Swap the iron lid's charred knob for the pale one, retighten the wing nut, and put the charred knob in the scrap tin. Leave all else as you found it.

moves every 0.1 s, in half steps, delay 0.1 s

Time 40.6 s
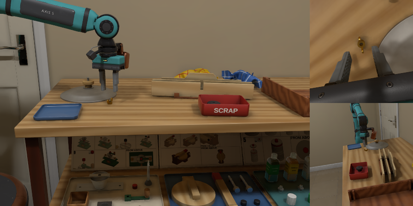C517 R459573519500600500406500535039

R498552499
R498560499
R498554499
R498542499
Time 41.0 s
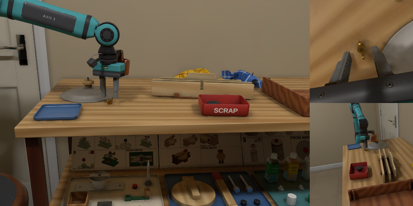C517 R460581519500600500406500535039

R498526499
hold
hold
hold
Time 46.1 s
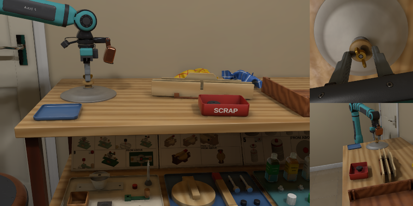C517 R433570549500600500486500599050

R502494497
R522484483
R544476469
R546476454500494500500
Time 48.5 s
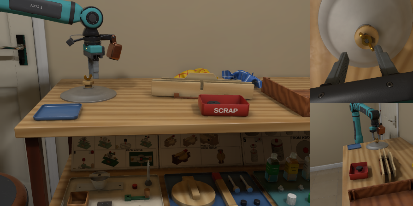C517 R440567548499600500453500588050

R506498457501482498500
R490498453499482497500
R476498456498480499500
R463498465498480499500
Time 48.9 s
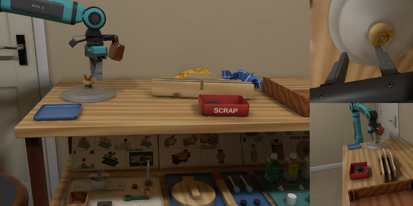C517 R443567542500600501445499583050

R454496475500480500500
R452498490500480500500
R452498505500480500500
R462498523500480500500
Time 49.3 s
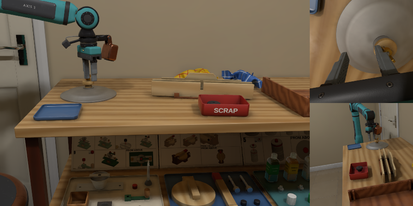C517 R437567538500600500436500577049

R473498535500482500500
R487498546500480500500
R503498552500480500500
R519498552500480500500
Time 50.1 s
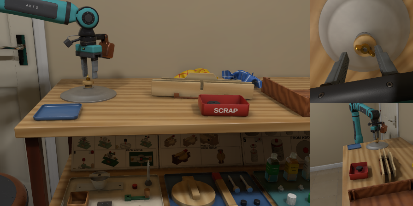C517 R437567549500600500422500562050

hold
R507498500
hold
hold
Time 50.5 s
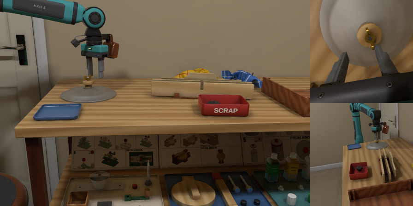C517 R441567551500600500418500557050

R512498496500494500500
R524498492500488500500
R530498479500484500500
R525498468501482498500
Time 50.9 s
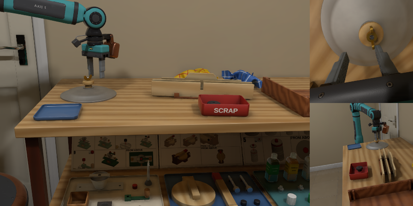C517 R442567551500600500417500555050

R511498457501482498500
R495498452501482498500
R479498451500480500500
R469498456498480499500
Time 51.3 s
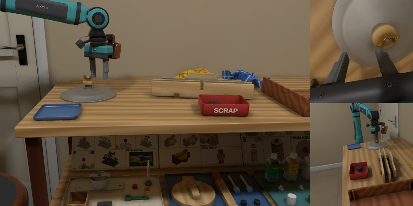C517 R446567546500600501412500547050

R461498468498480499500
R456498484498480499500
R456496503500480500500
R459498519500480500500
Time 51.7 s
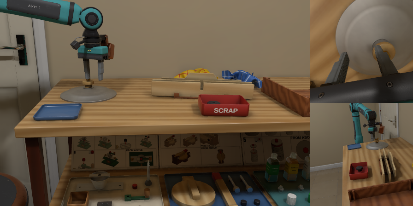C517 R441567540500600500407500538049

R467498536499480502500
R477498547500480500500
R493498555500480500500
R506498558502482501500
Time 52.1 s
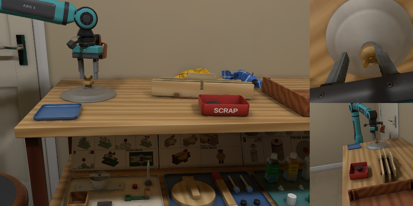C517 R435567544500600500404500527049

R519498555502482501500
R529498547502482501500
R536498533500482500500
R541498517500480500500
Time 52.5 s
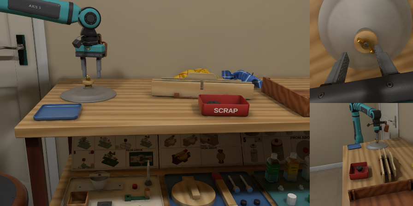C517 R437567553500600500402500517050

R542498498500480500500
R538498482500480500500
R529498466501482498500
R517498454501482498500
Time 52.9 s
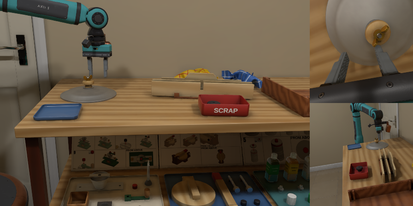C517 R444567554500600500400500507050

R502498449500482500500
R492498450500480500500
R479498455500480500500
R467498467500480500500
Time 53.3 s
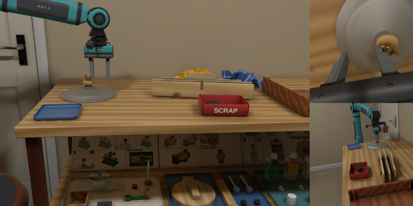C517 R446568548500600500400500497050

R459496483500480500500
R454498497500480500500
R454498516500480500500
R458498532500480500500
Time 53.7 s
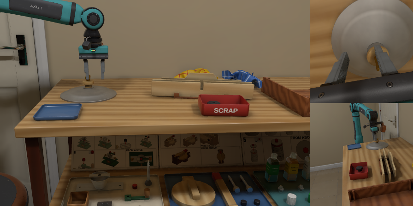C517 R441568544500600501401500486049

R467498548500480500500
R479498555500480500500
R498498558500482500500
R512498552500482500500
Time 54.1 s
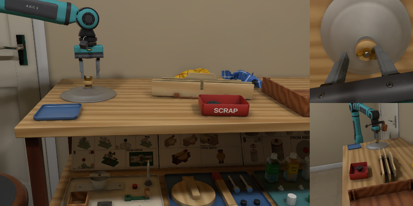C517 R436568550500600500403500476050

R503500525
R483504494
R474508467
R477512454
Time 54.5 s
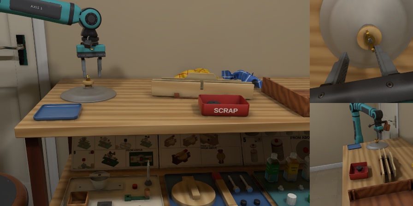C517 R436568555500600500405500468050

R488512464
hold
hold
hold
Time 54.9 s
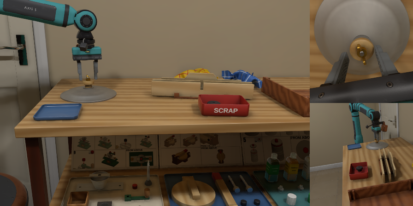C517 R433570550500600500405500468050

hold
R498498499500500500460
R498498499500500500460
R498498499500500500460
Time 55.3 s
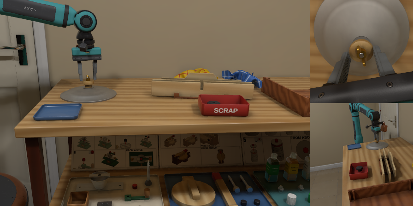C517 R433570549500600500405500468033

R498498499500500500478
hold
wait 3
R498498499500534500500
R498498499500568500500
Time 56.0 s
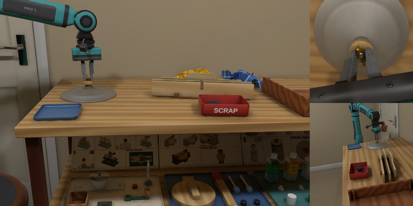C517 R433570549500600500405500468017

R498498499500596500500
R498498499500608500500
R498500499500614500500
R498500499500614500500
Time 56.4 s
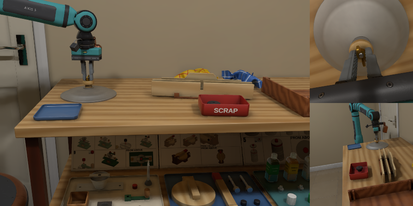C517 R433570549500600500401500516017

R498500499500616500500
R498500499500614500500
R497500498500608500500
R497500498500600500500
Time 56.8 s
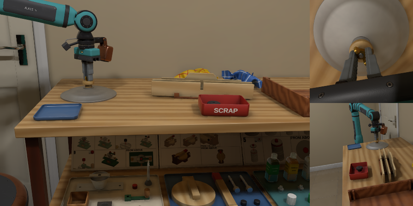C517 R434570549500600500429500571016

R497500498500596500500
R498500499500594500500
R497500501500592500500
R498500499500588500500
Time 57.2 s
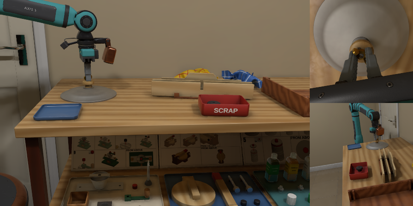C517 R433570549500600500473500596016

R498500499500566500500
hold
hold
hold
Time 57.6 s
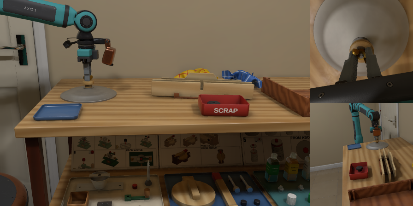C517 R433570549500600500504500600017

hold
R497500501500506500500
hold
hold
R498500499500504500540
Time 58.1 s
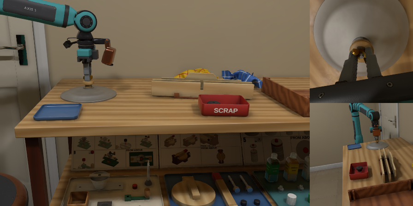C517 R433570549500600500505500600017

R498500499500504500540
R498500499500504500540
R498500499
hold
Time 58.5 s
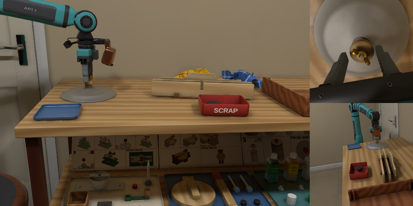C517 R433570549500600500507500600060

hold
R498494499
R498478499
R498454499
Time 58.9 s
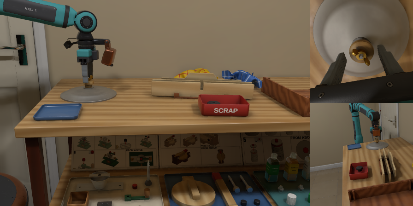C517 R433571549500600500507500600060

R498422499
R498396499500500500540
R498378499500500500540
R498376499500500500540
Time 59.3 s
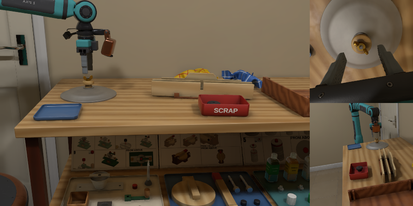C517 R433559549500600500507500600070

R497390498500500500529
R497414498
R497444498
R498470499
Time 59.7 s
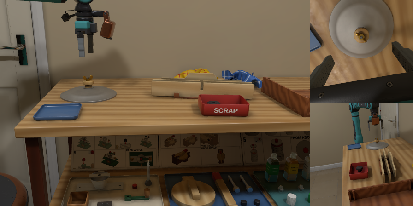C517 R433543549500600500507500600110

hold
hold
hold
hold
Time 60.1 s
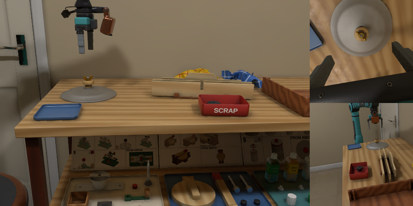C517 R433541549500600500507500600110

hold
hold
hold
hold
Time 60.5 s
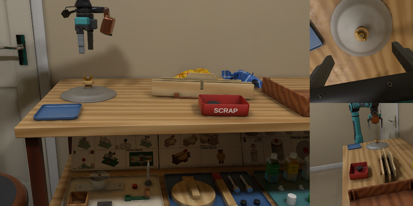C517 R433541549500600500507500600110

hold
hold
hold
hold
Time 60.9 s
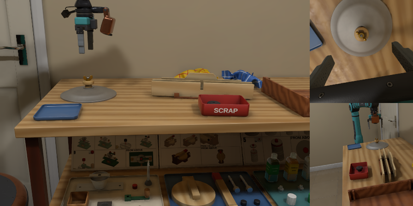C517 R433541549500600500507500600110

done
